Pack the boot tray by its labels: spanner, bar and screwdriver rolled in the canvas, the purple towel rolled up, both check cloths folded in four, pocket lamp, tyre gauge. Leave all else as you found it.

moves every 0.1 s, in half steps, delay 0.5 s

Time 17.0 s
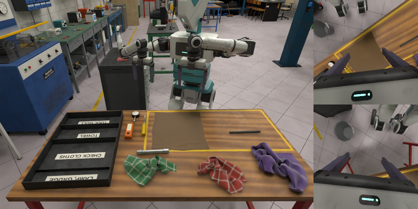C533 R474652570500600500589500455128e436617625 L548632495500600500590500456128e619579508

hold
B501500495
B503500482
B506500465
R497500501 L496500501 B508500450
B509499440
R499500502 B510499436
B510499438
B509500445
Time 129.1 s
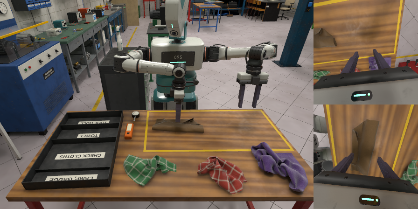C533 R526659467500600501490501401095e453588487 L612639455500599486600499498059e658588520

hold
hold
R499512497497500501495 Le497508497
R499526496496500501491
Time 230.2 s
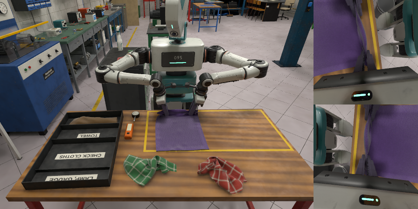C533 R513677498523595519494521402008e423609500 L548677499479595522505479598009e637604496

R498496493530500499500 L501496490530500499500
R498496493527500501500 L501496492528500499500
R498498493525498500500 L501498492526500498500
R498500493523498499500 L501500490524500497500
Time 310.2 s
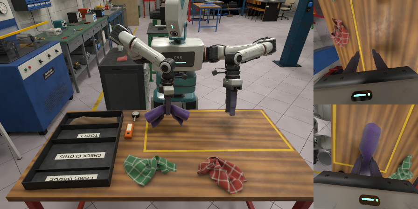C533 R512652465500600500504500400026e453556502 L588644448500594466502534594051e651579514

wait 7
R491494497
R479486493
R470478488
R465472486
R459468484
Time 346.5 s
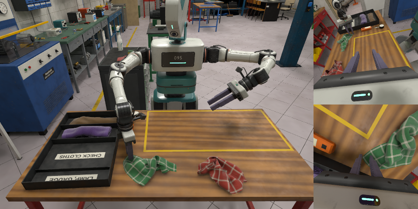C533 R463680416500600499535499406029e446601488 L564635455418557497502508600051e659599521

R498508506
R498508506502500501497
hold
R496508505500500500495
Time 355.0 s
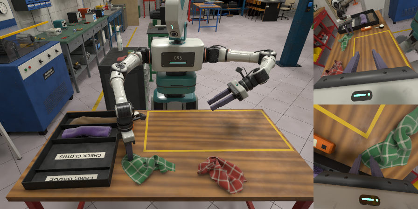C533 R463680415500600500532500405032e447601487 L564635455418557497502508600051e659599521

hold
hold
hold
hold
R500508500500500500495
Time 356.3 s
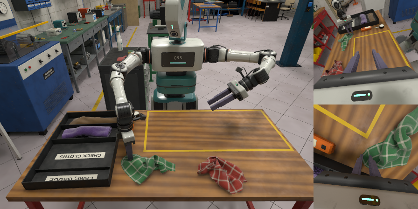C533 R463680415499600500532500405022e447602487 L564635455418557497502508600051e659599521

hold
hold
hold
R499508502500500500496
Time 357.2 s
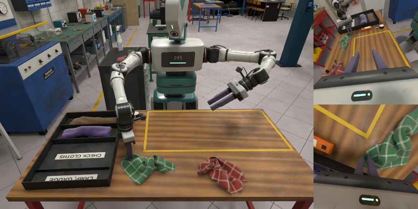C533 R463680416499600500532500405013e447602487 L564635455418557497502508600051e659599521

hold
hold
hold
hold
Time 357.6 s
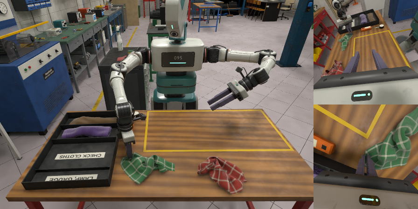C533 R463680416499600500532500405008e447601488 L564635455418557497502508600051e659599521

R502494501497500497500
R504486501493500496500
R506472502489500494500
R509462505489500494500
R508458503489500494500
R508460503492500493500
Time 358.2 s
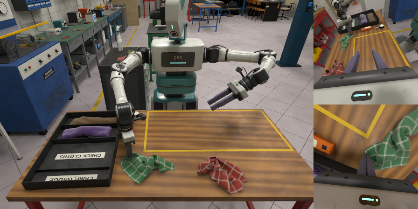C533 R463680416499600500532501405002e447602487 L564635455418557497502508600051e659599521

R508468503492500493500
R508476503493500496500
R504486501
R501494498498500499500
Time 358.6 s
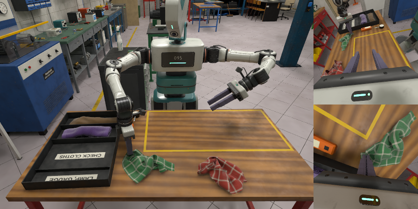C533 R464676416502600494532494405002e439597491 L564635455418557497502508600051e659599521

hold
R500502500
R502500501
R506488502497502497500
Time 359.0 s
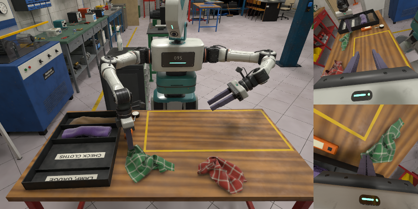C533 R466668417507599487531485406002e433593495 L564635455418557497502508600051e659599521

R510472501491502495500
R514458503487504494500
R518450502488504492500
R522442503488504492500
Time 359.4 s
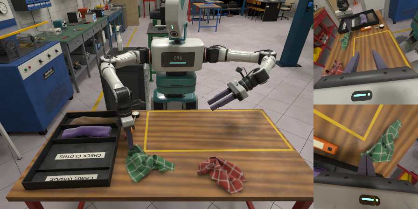C533 R466667417507599486531484406002e432593495 L564635455418557497502508600051e659599521

R524436504486504491500
R527430507484504492500
R528424510484504490500e481466525
R530418510486504491500
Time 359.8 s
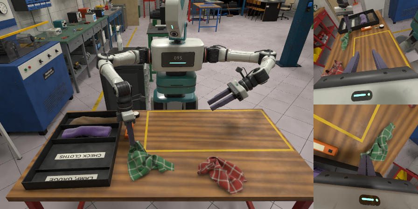C533 R468661417509597480529478407002e429590498 L564635455418557497502508600051e659599521

R531416508486504491500
R532418511486504491500
R532420511484506490500
R530420512484504492500
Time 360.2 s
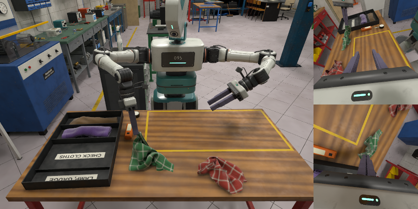C533 R473647418514594469524466409002e424585503 L564635455418557497502508600051e659599521

R528422511485504493500
R527426513488504492500
R528430518490504492500e501472515
R525436519489502494500e503472516
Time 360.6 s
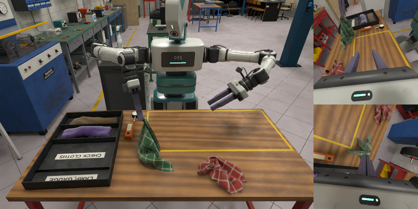C533 R480629420519589458519455413002e421578507 L564635455418557497502508600051e659598521

R525442519491502495500
R523448518493502496500
R524450523493504496500
R525454527495504496500
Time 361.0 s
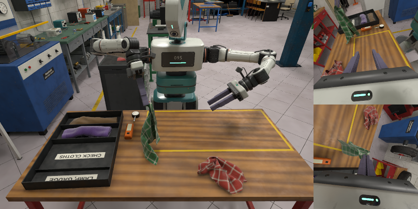C533 R487610424523581447512443419002e420573511 L564635455418557497502508600051e659598521

R523456531494504498500
R525458534494504498500
R524456535495502496500
R523458537497502497500
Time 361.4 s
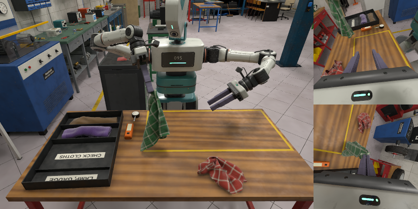C533 R492598428525577441508438422002e421568514 L564635455418557497502508600051e659599521

R523462537497504497500
R524464535497504497500e509474518
R521466530496502499500
R518470527496502499500
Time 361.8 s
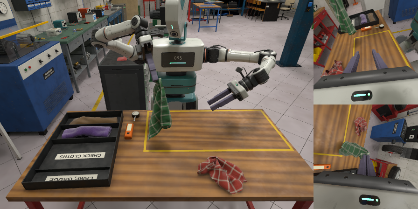C533 R497589434524574437505434425002e422563517 L564635455418557497502508600051e659599521

R515474524497502497500
R510480520497502497500
R508486515496502499500
R504492508
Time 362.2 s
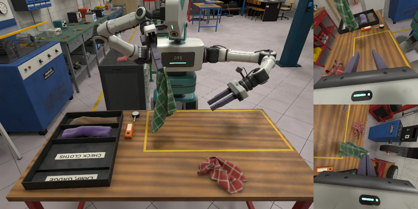C533 R502580442525571434501432426002e424558520 L564635455418557497502508600051e659599521

hold
hold
hold
hold
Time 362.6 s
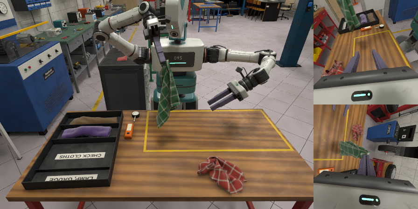C533 R506575448525569432499430428002e425555522 L564635455418557497502508600051e659599521

hold
hold
hold
hold
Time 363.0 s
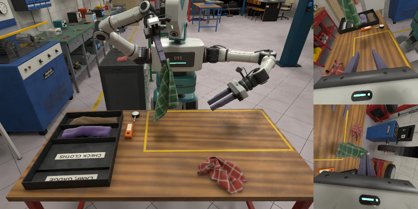C533 R506574449524569432498430429002e425555522 L564635455418557497502508600051e659599521

hold
hold
hold
hold
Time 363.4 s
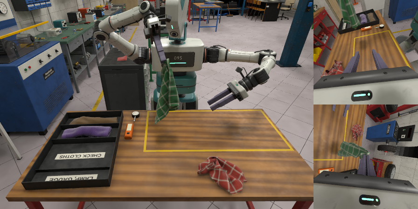C533 R506574449524569432498430429002e425555522 L564635455418557497502508600051e659599521

hold
hold
hold
hold
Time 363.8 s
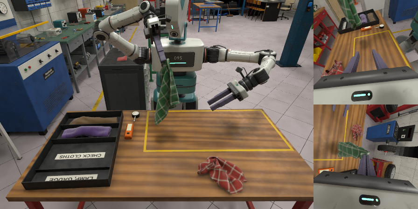C533 R506574449524569432498430429002e425555522 L564635455418557497502508600051e659599521

hold
hold
hold
hold
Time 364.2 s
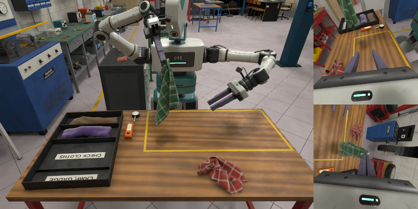C533 R506574449524569432498430429002e425555522 L564635455418557497502508600051e659599521

hold
hold
hold
hold
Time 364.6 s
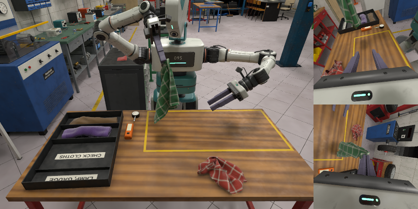C533 R506574449524569432498430429002e425555522 L564635455418557497502508600051e659599521

hold
hold
hold
hold
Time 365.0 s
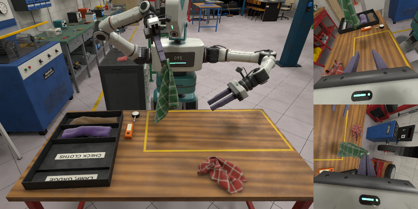C533 R506574449524569432498430429002e425555522 L564635455418557497502508600051e659599521

hold
hold
hold
hold
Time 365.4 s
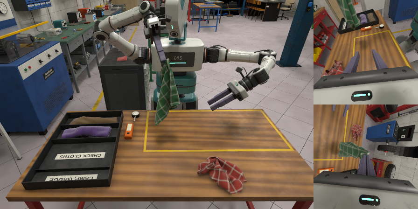C533 R506574449524569432498430429002e425555522 L564635455418557497502508600051e659599521

hold
hold
hold
hold
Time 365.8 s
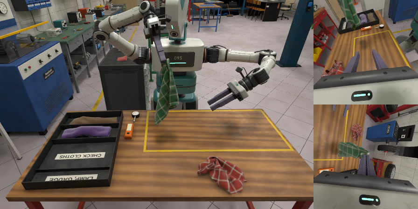C533 R506574449524569432498430429002e425555522 L564635455418557497502508600051e659599521

hold
hold
hold
hold
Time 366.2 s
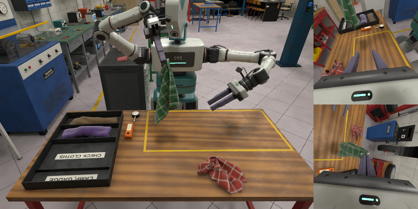C533 R506574449524569432498430429002e425555522 L564635455418557497502508600051e659599521

hold
hold
hold
hold
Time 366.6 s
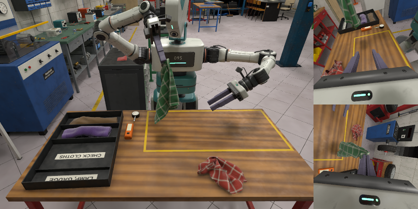C533 R506574449524569432498430429002e425555522 L564635455418557497502508600051e659599521

hold
hold
hold
hold
hold
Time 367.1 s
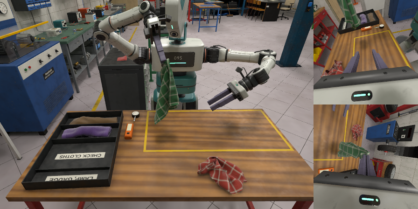C533 R506574449524569432498430429002e425555522 L564635455418557497502508600051e659599521

hold
hold
hold
hold
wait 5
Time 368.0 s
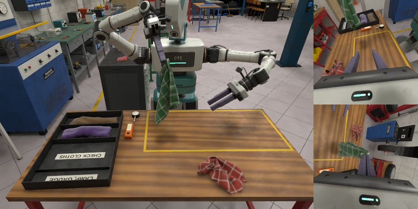C533 R506574449524569432498430429002e425555522 L564635455418557497502508600051e659599521

hold
hold
hold
R502500501503510492500
